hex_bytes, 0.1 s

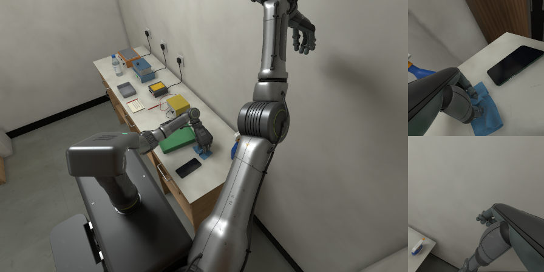R 258 411 731, 0 100 0, 83 0 56, 114, tips 18 -13 147, 25 124 148, 5 125 149, -15 125 145, -33 123 122. L -46 1169 930, 0 100 -1, -60 1 80, 6, tips 18 -38 148, 18 -71 150, 8 -52 88, -12 -48 78, -25 -47 71. Camera 2038, -2 74 67, 100 3 0

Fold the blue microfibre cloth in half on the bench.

800800800800800800000800800800800800800800800800800800800800800800800800800800800800FED8017EE800800800800800800800800800800800800800
